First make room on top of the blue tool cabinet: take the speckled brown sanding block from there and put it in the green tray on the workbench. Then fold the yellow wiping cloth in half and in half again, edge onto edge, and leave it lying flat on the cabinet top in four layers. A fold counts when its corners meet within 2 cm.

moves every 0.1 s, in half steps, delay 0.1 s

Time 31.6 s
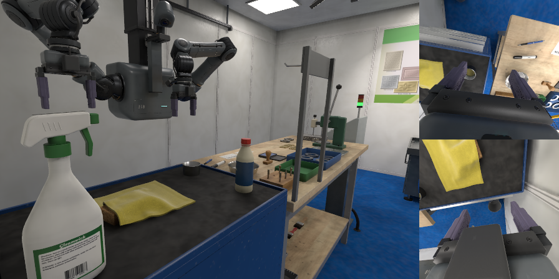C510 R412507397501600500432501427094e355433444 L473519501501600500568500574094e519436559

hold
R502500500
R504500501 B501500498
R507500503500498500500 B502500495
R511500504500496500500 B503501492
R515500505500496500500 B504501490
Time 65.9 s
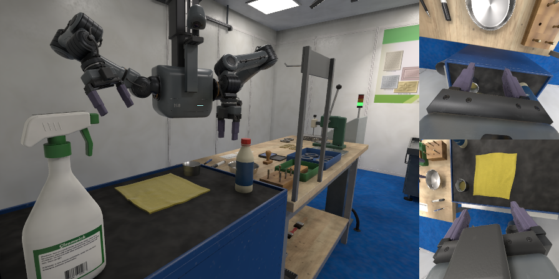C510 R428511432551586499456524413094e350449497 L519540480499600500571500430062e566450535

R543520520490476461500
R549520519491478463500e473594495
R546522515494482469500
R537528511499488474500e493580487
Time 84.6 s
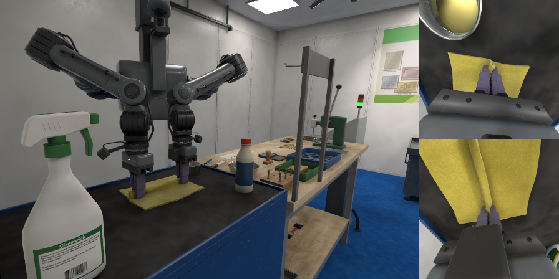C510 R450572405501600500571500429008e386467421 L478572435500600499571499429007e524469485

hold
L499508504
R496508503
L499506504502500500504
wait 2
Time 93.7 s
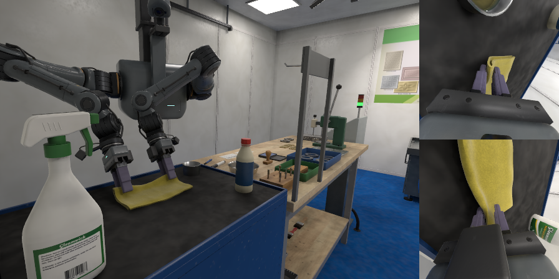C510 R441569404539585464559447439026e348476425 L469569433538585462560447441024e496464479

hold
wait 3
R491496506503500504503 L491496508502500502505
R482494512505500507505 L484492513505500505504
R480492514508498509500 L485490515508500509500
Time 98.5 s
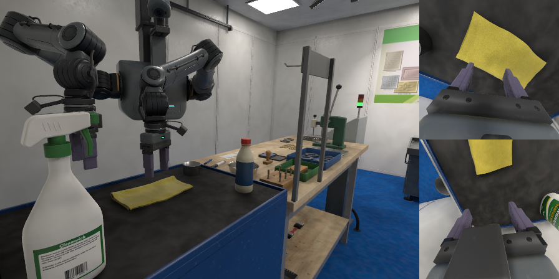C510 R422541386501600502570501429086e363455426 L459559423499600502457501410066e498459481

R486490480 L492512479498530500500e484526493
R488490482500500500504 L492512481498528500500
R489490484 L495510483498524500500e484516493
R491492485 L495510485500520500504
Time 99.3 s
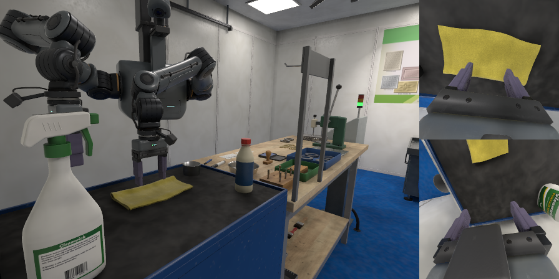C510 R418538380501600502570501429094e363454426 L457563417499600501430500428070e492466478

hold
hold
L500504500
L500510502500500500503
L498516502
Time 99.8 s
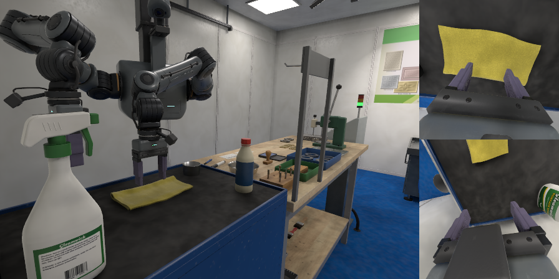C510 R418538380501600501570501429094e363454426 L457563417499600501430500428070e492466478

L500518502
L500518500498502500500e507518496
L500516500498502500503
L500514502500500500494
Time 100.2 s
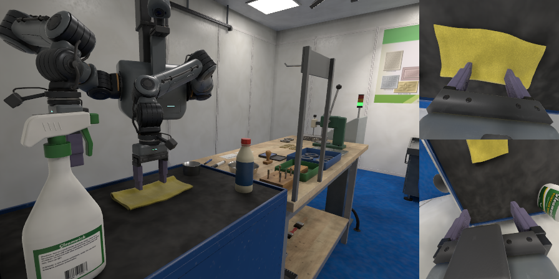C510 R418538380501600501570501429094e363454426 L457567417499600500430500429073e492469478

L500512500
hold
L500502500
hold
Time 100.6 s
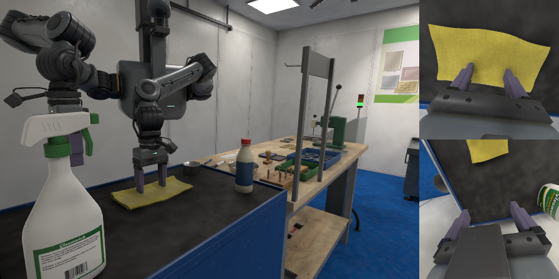C510 R418538380501600501570501429094e363454426 L457570417499600500430500429067e493471477

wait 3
L500502500
L500504498500500498500
L498504498
L498506500
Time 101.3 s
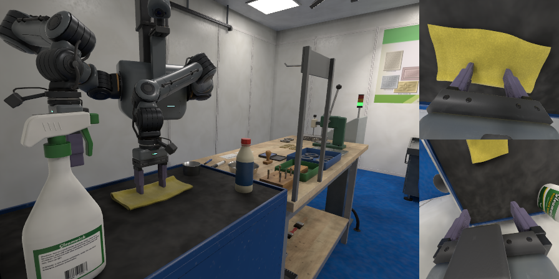C510 R418538380501600501570501429094e363454426 L457570417500600500430500429067e492471477

L502506500
L502506500
hold
L500504500
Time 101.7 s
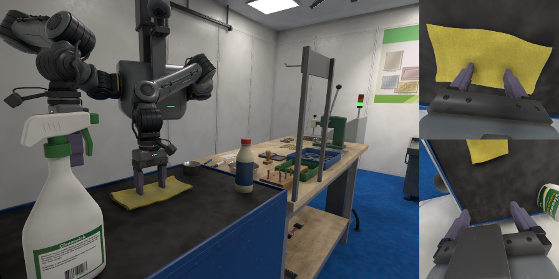C510 R418538380501600501570501429094e363454426 L457571417500600500430500429067e492472477

hold
hold
L500504500500500500494
hold
L500506500
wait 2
L500504502500500500494
hold
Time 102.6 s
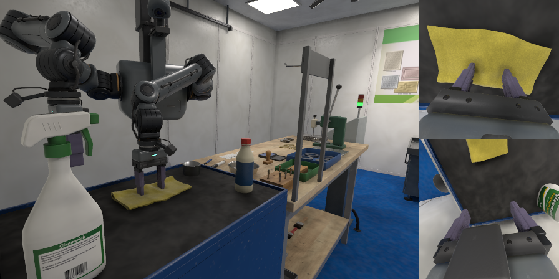C510 R418538379501600501570501429094e363454426 L457571417500600500430500429061e492472477

L500506502
L500506502500500500494
hold
L500506502500500500494
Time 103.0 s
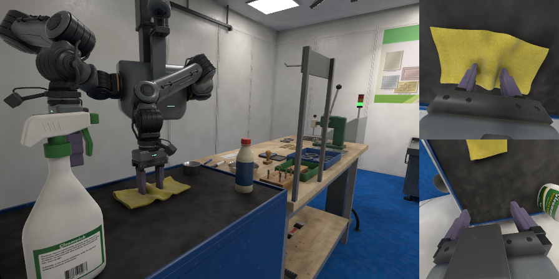C510 R418538379501600501570501429094e363454426 L457571417500600500430500429050e492472477

hold
L500504502
hold
L500506502
hold
L500506502500500500504
hold
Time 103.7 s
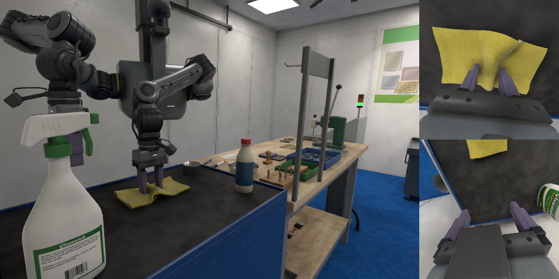C510 R418538379501600501570501429094e363454426 L457571417500600500430500429044e492472477

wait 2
L500506502500500500497
hold
L500504502500500500497
hold
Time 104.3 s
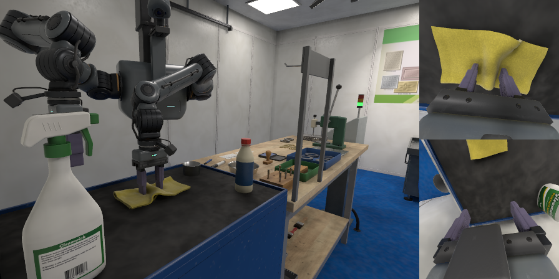C510 R418538379501600501570501429094e363454426 L457571417500600499430499429048e492472477

L500506502
L500506502502500500494
hold
L500506502500500500496
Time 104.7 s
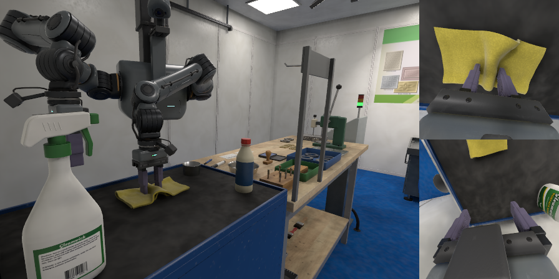C510 R418538379501600501570501429094e363454426 L457571417500600500430500429040e492472477

hold
hold
hold
L500504502500500500494
hold
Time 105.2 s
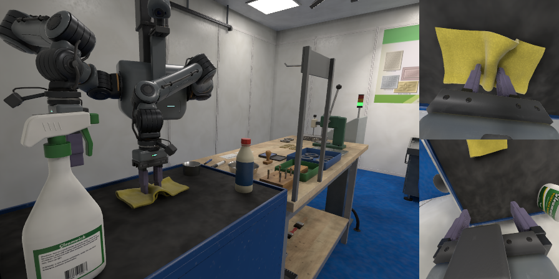C510 R418538379501600501570501429094e363454426 L457571417500600500430500429036e492472477

L498506502500500500497
hold
hold
hold
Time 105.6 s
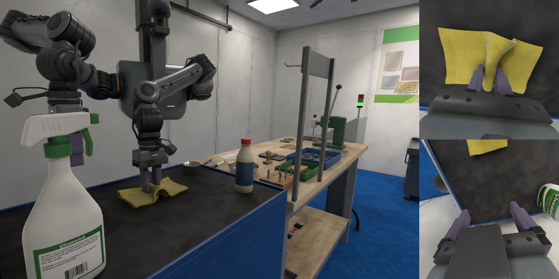C510 R418538379501600501570501429094e363454426 L457571417500600499430500428028e492472477

L500506502502500500494
hold
L500506502500500500497
hold
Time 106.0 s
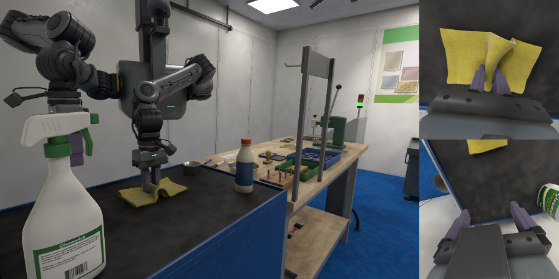C510 R418538379501600501570501429094e363454426 L457571417500600500430500428020e492472477

hold
hold
L500504502500500500494
hold
L498506502500500500494
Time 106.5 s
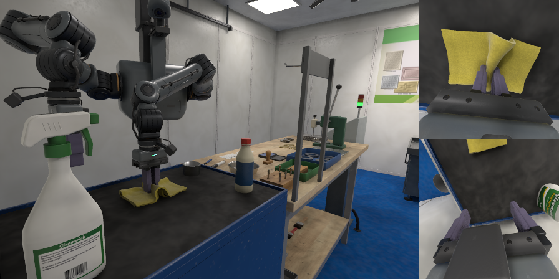C510 R418538379501600501570501429094e363454426 L457571417500600499430500428016e492472477

hold
hold
hold
L500506502502500500495
hold
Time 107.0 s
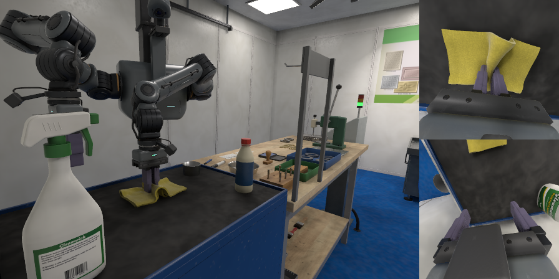C510 R418538379501600501570501429094e363454426 L457571417500600499430500428014e492472477

hold
hold
L498498502498500502500
L498490500
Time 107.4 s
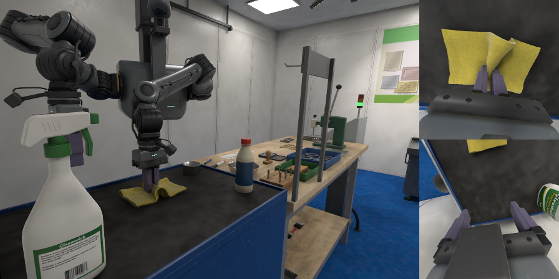C510 R418538379501600501570501429094e363454426 L457571417500600500430500428013e492472477

L500484500499502504504e516498501
L498478500499502504500
L500476498497500505500
L499474496495500505500
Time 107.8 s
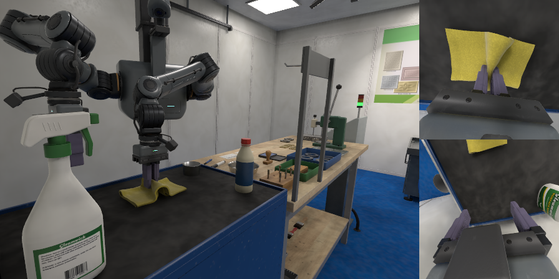C510 R418538380501600501570501429094e363454426 L457567417497600498430497429013e495471477

L496474493495500505500
L496474489495500505500
L493472485493500507500
L493472483491500508500
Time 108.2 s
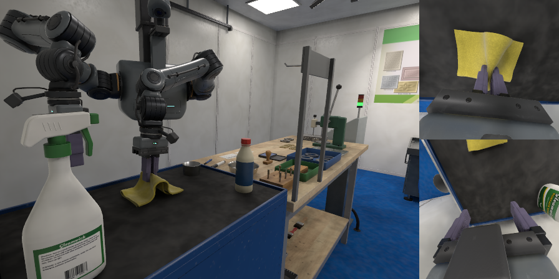C510 R418538380501600501570501429094e363454426 L456561415493600494430491429012e498468478

L492472481491500508500
L490472480491500508500
L492474479491500508500
L492478479492500510500
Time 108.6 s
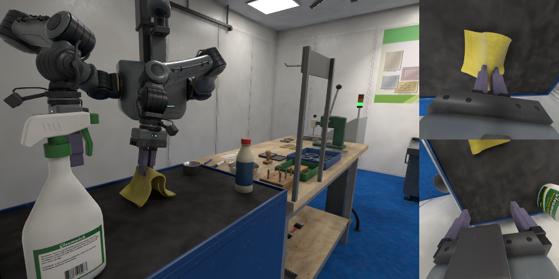C510 R418538380501600501570501429094e363454426 L454555411487598488431482430012e502465479

L492480481492500510500
L492482481491500508500
L492482481491500508500
L490484482493500507500
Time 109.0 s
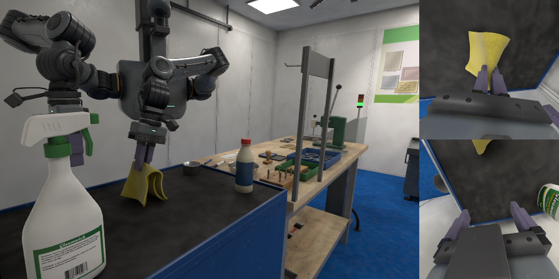C510 R418538380501600501570501429094e363454426 L452551406481596482432474431012e505465480

L490488480493500505500
L492490479493500505500
L492490481493500505504
L493492483495500505500
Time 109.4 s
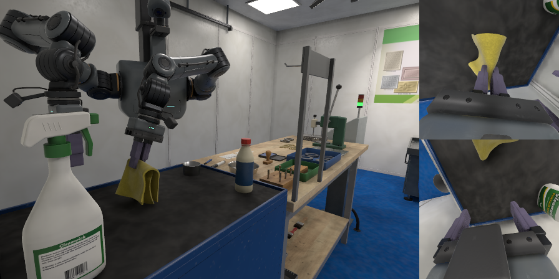C510 R418538380501600501570501429094e363454426 L450548402477594477434467433012e506465480

L491494485495500505500
L491496487495500505500
L496498493
hold
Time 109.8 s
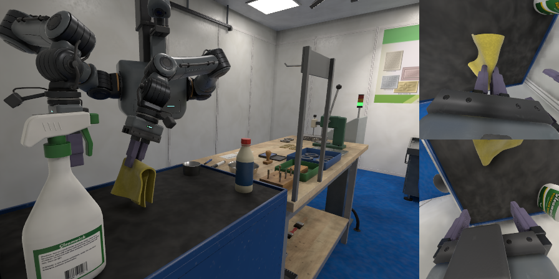C510 R418538380501600501570501429094e363454426 L448547399473593473435462434011e506466480

hold
L500500500
hold
hold
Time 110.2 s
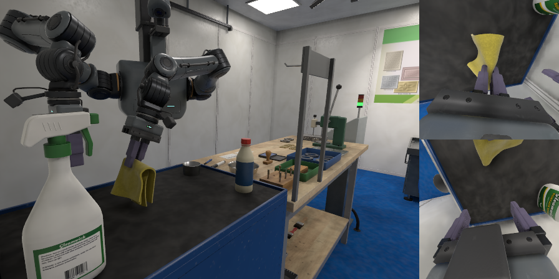C510 R418538380501600501570501429094e363454426 L448547399473592473435462434011e506466480

hold
hold
hold
hold
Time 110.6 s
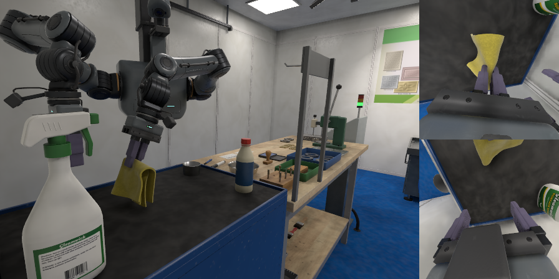C510 R418538380501600501570501429094e363454426 L448547399473593473435462434011e506466480

hold
hold
hold
hold
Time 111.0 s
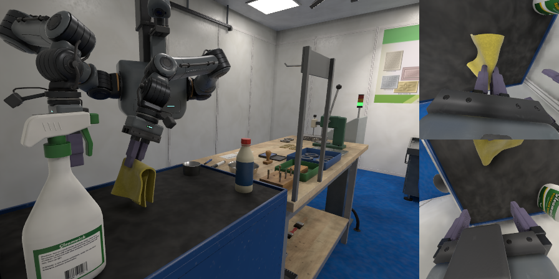C510 R418538380501600501570501429094e363454426 L448547399473593473435462434011e506466480

hold
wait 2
L498498498496500503500
L497498496493500507500
L497500496493500507500
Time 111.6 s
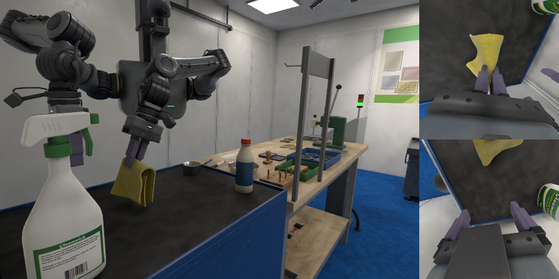C510 R418538380501600501570501429094e363454426 L448546399472592471436460435011e507466480

L495502495492500510504
L495502495490500510500
L497502496490500510500
L497502496488500511504
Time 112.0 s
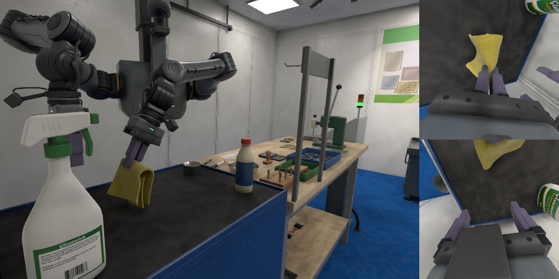C510 R418538380501600501570501429094e363454426 L447547398466587466439451438010e513469481

L497504496488500513500
L497506496488500513500
L500506498486500513500
L502508502486500513500
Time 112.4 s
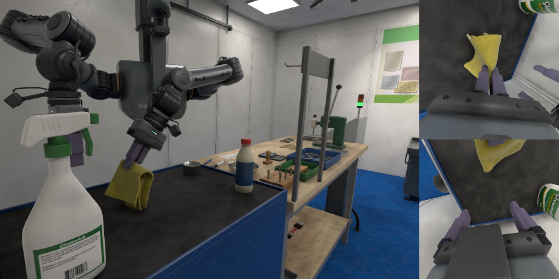C510 R418538380501600501570501429094e363454426 L447548397458581458444441442010e520473483

L507512507486500513500
L515518513486500513500
L520520520488500513500
L523522522492500510500
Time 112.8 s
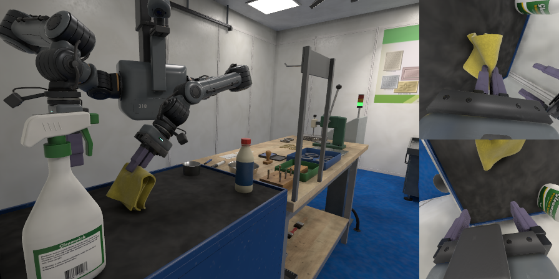C510 R418538380501600501570501429094e363454426 L449551399451572450450430449010e530479487

L523520522493500505500
L521518522495500505500
L521518522
L521516522498502502500
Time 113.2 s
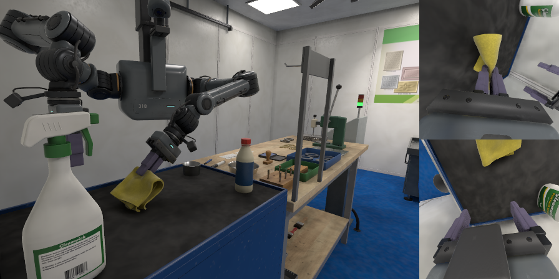C510 R418538380501600501570501429094e363454426 L454555404448567447453426452010e538484492

L518512519
L513508512
hold
hold
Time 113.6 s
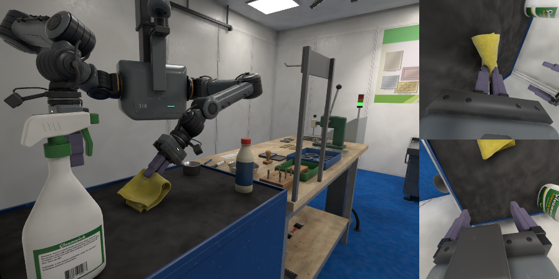C510 R418538380501600501570501429094e363454426 L457558407447567447453426452010e543486495

hold
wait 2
L503504504
L507508507
L510512510
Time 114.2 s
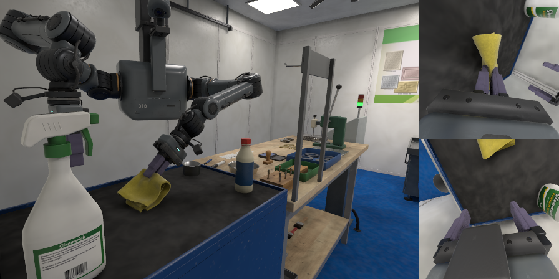C510 R418538380501600501570501429094e363454426 L457558408447567447453426452010e543486496

L510512510e507500507
L511512512498498500500
L513512514
L514516518500500500500
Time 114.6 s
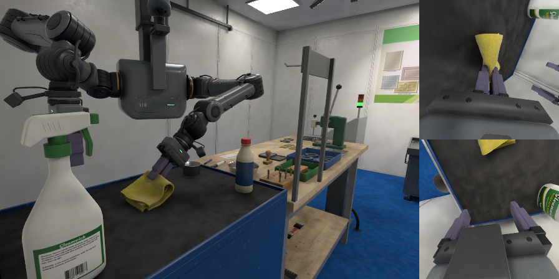C510 R418537379501600501570500429094e363453426 L460560410448567447454425452010e545487497

L511514516
L511514514
L513514512
L513514512
